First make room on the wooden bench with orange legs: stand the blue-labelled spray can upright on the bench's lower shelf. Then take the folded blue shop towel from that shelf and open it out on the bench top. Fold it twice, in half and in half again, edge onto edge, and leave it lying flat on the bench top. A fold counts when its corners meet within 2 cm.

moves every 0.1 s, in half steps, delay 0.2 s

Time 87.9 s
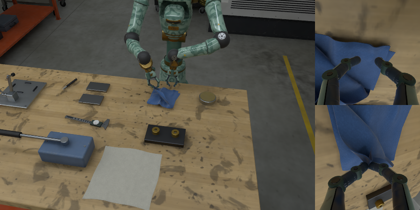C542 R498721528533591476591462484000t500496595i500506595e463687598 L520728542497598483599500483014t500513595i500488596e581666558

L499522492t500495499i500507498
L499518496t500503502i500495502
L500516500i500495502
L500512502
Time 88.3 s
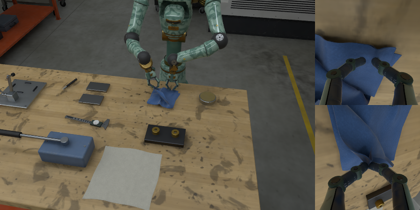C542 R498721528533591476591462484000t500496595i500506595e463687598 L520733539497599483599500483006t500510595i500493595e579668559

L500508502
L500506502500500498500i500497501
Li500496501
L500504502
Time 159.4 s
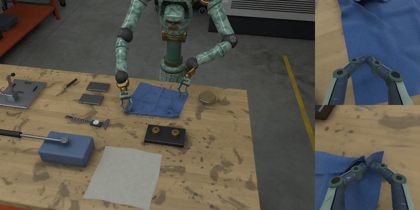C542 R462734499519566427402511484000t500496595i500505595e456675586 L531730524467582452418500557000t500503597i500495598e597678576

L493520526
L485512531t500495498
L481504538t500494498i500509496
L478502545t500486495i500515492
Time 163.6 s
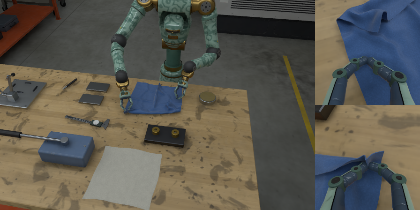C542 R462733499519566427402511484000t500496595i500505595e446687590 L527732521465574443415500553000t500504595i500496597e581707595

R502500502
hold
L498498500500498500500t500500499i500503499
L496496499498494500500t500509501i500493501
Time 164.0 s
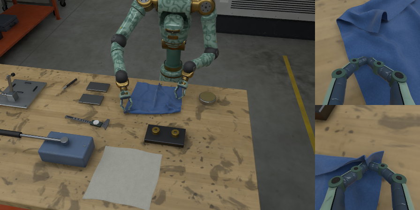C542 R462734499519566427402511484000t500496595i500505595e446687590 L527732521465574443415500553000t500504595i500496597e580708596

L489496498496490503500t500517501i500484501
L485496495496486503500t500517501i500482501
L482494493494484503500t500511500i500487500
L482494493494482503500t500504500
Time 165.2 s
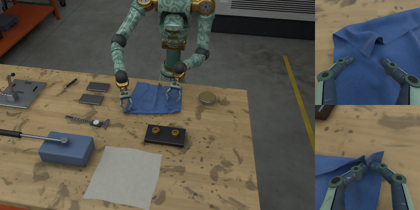C542 R462734499519566427402511484000t500496595i500505595e446687590 L520731514476570433406500534031t500521596i500480597e566709595

L495504485t500499500
L498504488
L501502494
hold
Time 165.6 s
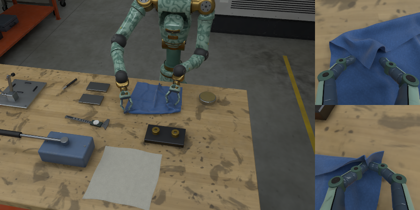C542 R462734499519566427402511484000t500496595i500505595e446687590 L518732511476570433406500534029t500520597i500480597e564708592

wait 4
L502498502
hold
hold
Lt500495500i500505500
hold
L502498502t500495500i500505500
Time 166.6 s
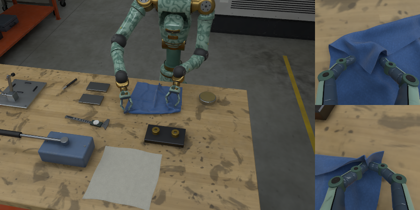C542 R462734499519566427402511484000t500496595i500505595e446687590 L518733509476570433406500534028t500520597i500480597e564708591

Lt500495500i500506500
Lt500495500i500506500
Lt500495500i500506500
Lt500495500i500506500
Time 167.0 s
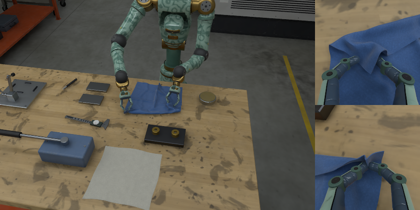C542 R462734499519566427402511484000t500496595i500505595e446687590 L518733509476570433406500534017t500514597i500486597e564708591

Lt500495500i500506500
Lt500495500i500506500
Lt500495500i500506500
Lt500494500i500506500
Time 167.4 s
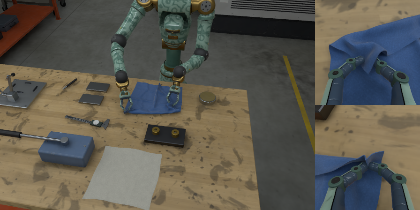C542 R462734499519566427402511484000t500496595i500505595e446687590 L518733509476570433406500534004t500508597i500493597e564708591

Lt500494499i500507499
Lt500493499i500508498
Lt500492496i500512494
Lt500486493i500520489
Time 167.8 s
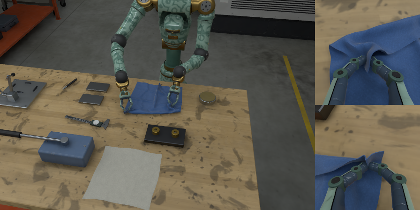C542 R462734499519566427402511484000t500496595i500505595e446687590 L518733509476570433406500534000t500505598i500495599e564708591

Lt500482488i500527482
Lt500482489i500527483
hold
Lt500484491
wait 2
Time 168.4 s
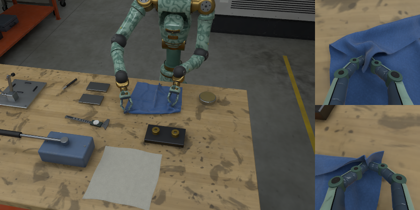C542 R462734499519566427402511484000t500496595i500505595e446687590 L518733509476570433406500534000t500502597i500495599e564708591

L503488495500504500500
L506478489500508500500
L512466477500514498500
L514460467502520498500
L514468457504526497500
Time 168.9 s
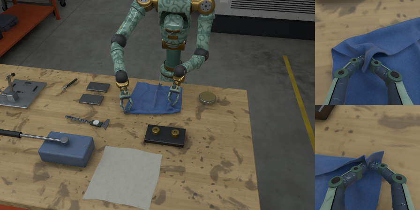C542 R462734499519566427402511484000t500496595i500505595e446687590 L519730508474570433407500537000t500502597i500495599e565707589

L515484448506530497500
L514496444506532497500
L512504443504532497500
L509514450504528497500
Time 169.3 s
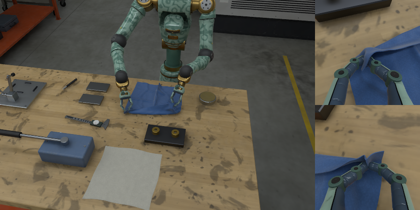C542 R462734499519566427402511484000t500496595i500505595e446687590 L521725500465572439414501551000t500502597i500495599e569702578

L508522456504526497500
L506526464504524497500
L505528471502520498500
L502522479502514498500
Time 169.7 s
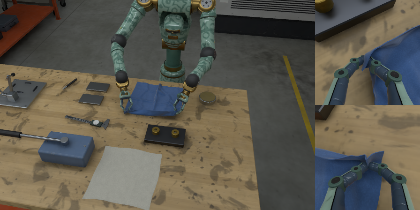C542 R462734499519566427402511484000t500496595i500505595e446687590 L523728487454575452429500570000t500502597i500495599e569693566

L502514487502510500500
L504506497
hold
hold
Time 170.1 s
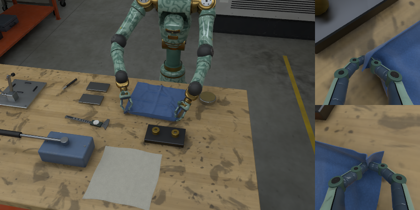C542 R462734499519566427402511484000t500496595i500505595e446687590 L524733482449576459437500578000t500502597i500495599e563684559

hold
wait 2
L501496506
hold
hold
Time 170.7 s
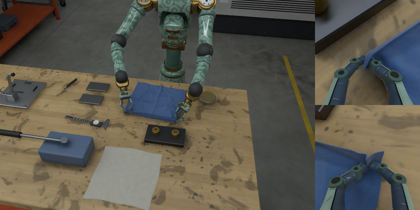C542 R462734499519566427402511484000t500496595i500505595e446687590 L524733482449576460438500578000t500502597i500495599e562684558

hold
Rt500509495i500487493 Lt500487492i500524485
Rt500499499i500497498 Lt500499497i500510493
Rt500488501i500509501 Lt500513499i500493497
Rt500485501i500514502 Lt500517500i500486498
Rt500486501i500515502 Lt500518501i500484499
Rt500493500i500509501 Lt500509500i500489500
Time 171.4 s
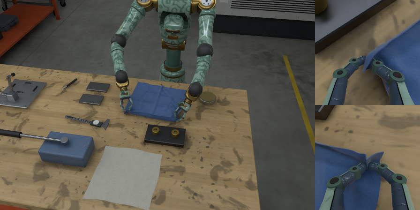C542 R462734499519566427402511484001t500493595i500506595e446687590 L524733482449576460438500578000t500505596i500495598e563684558

Rt500498500 Lt500503500
Lt500499500i500499500
hold
hold
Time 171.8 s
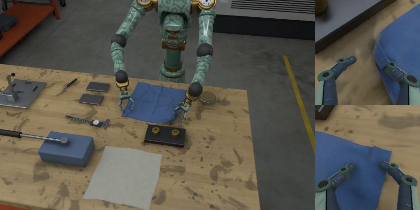C542 R462734499519566427402511484028t500480596i500519597e446687590 L524733482449576460438500578029t500520596i500481597e563684558

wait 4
R502498502
hold
hold
hold
R503488506 L505488505
R501476508498500502500 L511476506
R500466512 L516466509500500498500
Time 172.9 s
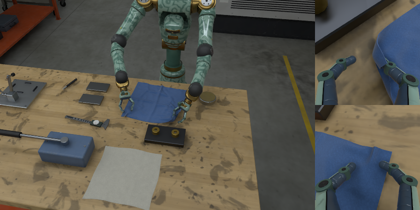C542 R462734498519566427402511484028t500480596i500519597e446687590 L524733482449576460438500578028t500519596i500481597e563684558

R501460514 L520460508
R500462512 L518464507
R500472508 L511474506500502500500
R501484506 L507484505
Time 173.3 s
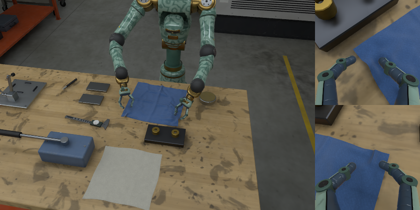C542 R462728500518566427402510484028t500480596i500519597e443686593 L526727483450576459438501578028t500519596i500481597e568687560

hold
hold
hold
hold
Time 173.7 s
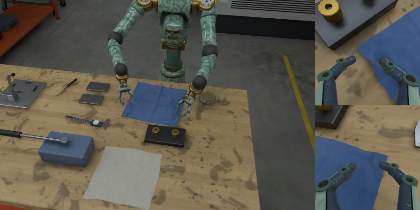C542 R462724501518566427402510484028t500480596i500519597e441685594 L528724483450577460438501579028t500519596i500481597e570687561

hold
L500498502
hold
L500498502
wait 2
R503498507500494502500 L501498508502506498500
R505500515503486506500 L503500514501512496500
R504502524506472509500 L504502524501522494500
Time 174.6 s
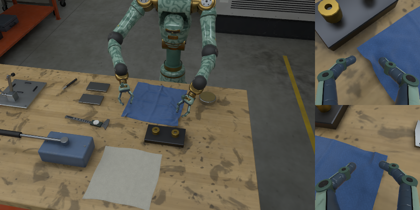C542 R462724501519566427402510484028t500480596i500519597e441685594 L528724483450577460439501579028t500519596i500481597e570687560

R506504531508462513500 L506504531502530491500
R507504535511456514500 L506504533502534489500
R509504537511454514500 L507504535502536489500e513492495
R509502537511452514500 L505504538502538489500
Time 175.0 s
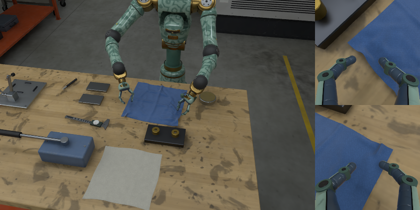C542 R462725505527570434406505466028t500480596i500519597e438682595 L528725487448580469451502587028t500519596i500481597e571687561

R509502537511452516500 L507504537502538489500
R509504537511452516500 L505504536502538487500
R507504537511452516500 L505504536504536487500
R507504537511452516500 L505504538504536489500
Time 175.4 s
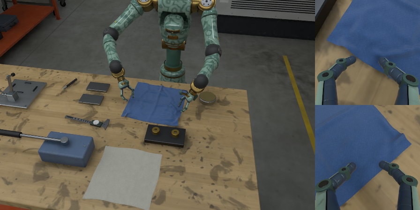C542 R464726514540580454426499433028t500480596i500519597e435679595 L529727496449585487481503598028t500519596i500481597e574686560

R509504535511452516500 L505504538502538489500
R509504535511456514500 L505504536502536489500
R508504533509460515500 L506504531502532489500
R507502525506468511500 L505502526502526491500
